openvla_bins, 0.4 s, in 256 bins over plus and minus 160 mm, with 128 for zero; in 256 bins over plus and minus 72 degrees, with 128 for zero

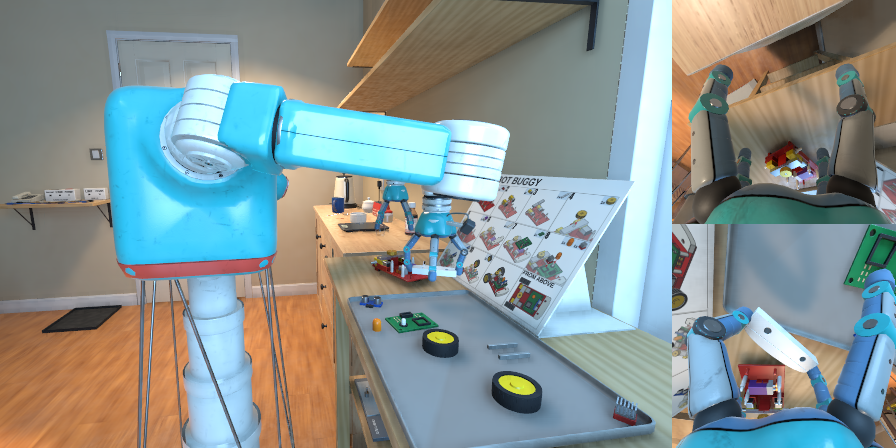R 213 97 761, 1 99 17, -95 -5 29, 85, tips 0 -50 123, 92 0 111, 0 48 123, -93 0 111. L 191 -1 1131, 1 99 17, 85 -10 52, 126, tips 0 73 123, 72 0 123, 0 -73 123, -72 0 123. Base. Camera 1111, -1 -98 -17

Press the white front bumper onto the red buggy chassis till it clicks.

127 123 137 129 156 132 142 128 128 128 128 128 128 128 128 128 128 128 128 128 128 128 128 128 128 255 128 128 128 128 128 128 128 128 128 128 128 128 128 128 128
